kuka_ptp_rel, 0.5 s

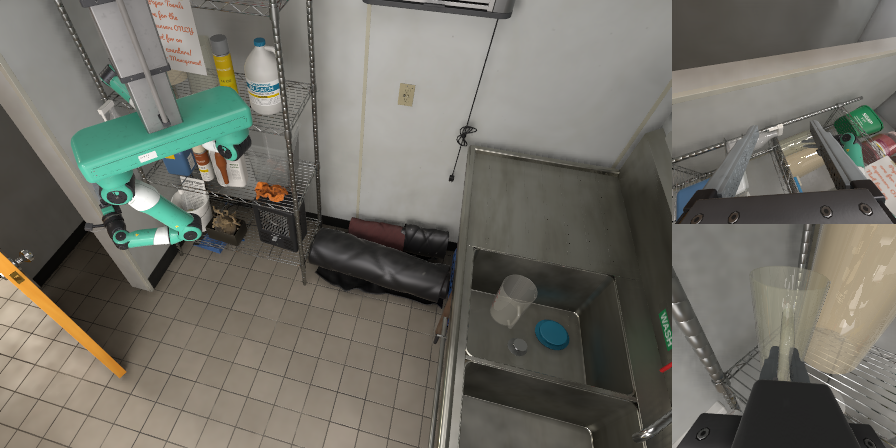R joints -32 85 44 135 78 -143, 644 2 1313, 87 -27 -40, -30 -95 0, 14. L joints 74 -37 137 -71 69 -3, 249 288 1111, 93 5 35, -35 -12 93, 71. Torso joints 284. Base. Camera -1179 110 2222, 54 -34 -77, -53 -85 0

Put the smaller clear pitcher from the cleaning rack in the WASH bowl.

R: PTP_REL {A1 -0.01, A2 4.40, A3 -5.06, A4 -0.11, A5 -0.47, A6 0.49}
R: GRIP(0.3)
L: PTP_REL {A1 -0.11, A2 0.02, A3 -0.01, A4 0.00, A5 -0.10, A6 -0.04}
